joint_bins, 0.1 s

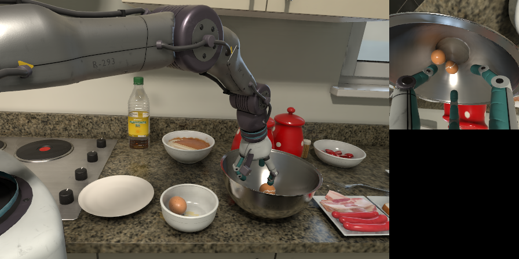R joints 2 75 53 30 -78, 641 -15 120, 38 -1 -92, 22 97 8, 62, tips 0 -38 124, 33 19 123, -32 18 123. Torso joints 855. Camera 55 -292 458, 71 61 -35, 66 -75 6

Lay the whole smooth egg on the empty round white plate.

127 126 126 136 138 133 128 128 128 128 128 128 128 128 128 128
